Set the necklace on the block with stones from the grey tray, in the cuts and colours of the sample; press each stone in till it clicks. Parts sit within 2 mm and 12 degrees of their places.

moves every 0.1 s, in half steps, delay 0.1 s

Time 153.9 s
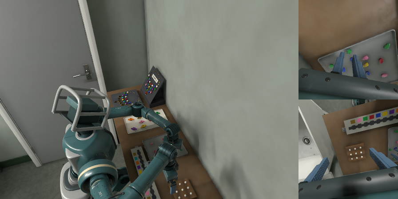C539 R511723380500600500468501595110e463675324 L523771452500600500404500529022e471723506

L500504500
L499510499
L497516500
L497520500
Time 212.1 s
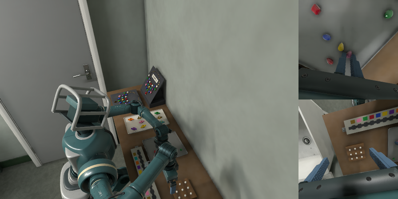C539 R511723380500600500468500595110e463675324 L508778458500600500564500423013e466729520

L491460511500510500500
L481458526500520500500
L467466553500538500500
L454474573500554500500
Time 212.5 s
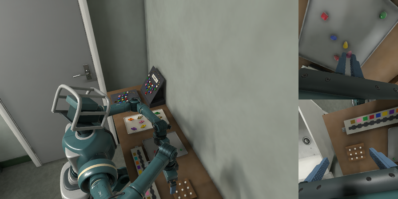C539 R511724380500600500468500595110e463675323 L505770464500600500552499415013e464726526

L446484589501564501500
L442490593501568501500
L440496594501570501500
L440500594501570501500
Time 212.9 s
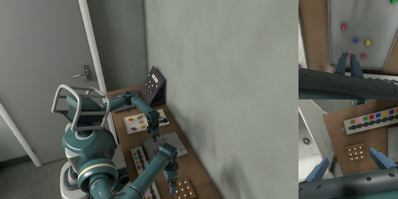C539 R511723380500600500468500595110e463675323 L495767480501600500513500401013e454725539

L442502596501570501500
L442502596500570500500
L440500594500570500500
L440500594501570501500
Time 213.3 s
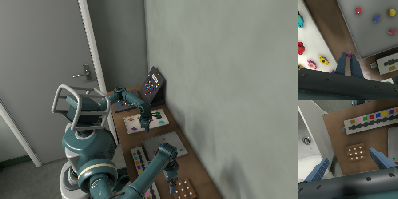C539 R511724380500600500468500595110e463675323 L482768500501600500463500407013e436725555

L442500596501570501500
L442500596501570501500
L442500596500570500500
L440500594500570500500
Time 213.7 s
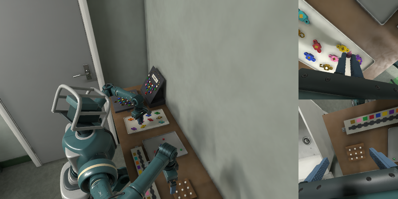C539 R511723380500600500468500595110e463675323 L470768520500600500423500436013e413723564

L440500594500572500500
L440500594503572500500
L442500596503572500500
L442500596501570501500
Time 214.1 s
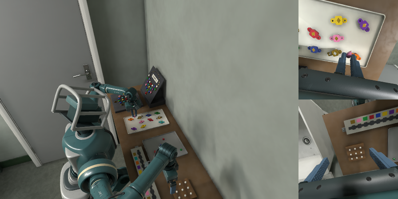C539 R511723380500600500468500595110e463675323 L458768540500600500402500482013e390720566

L442500596500570500500
L440500594500572500500
L440500594503572500500
L442502593503570500500e447492481
